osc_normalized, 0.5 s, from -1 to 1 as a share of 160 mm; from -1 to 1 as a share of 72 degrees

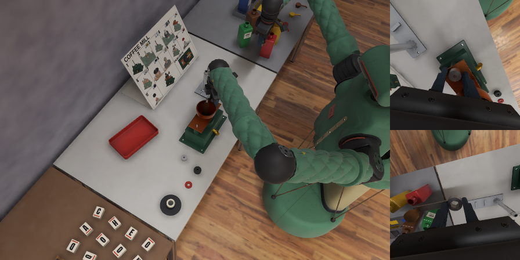R 509 -303 242, 0 0 -100, 38 93 0, 34. L 687 2 141, 0 0 -100, -39 92 0, 36. Camera 691 897 1384, 4 -51 -86, -99 -15 4

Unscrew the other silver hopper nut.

[0.002, 0.001, 0.000, 0.000, 0.000, 0.000, 0.99, 0.000, -0.001, 0.003, 0.001, 0.001, 0.062, 1.00]
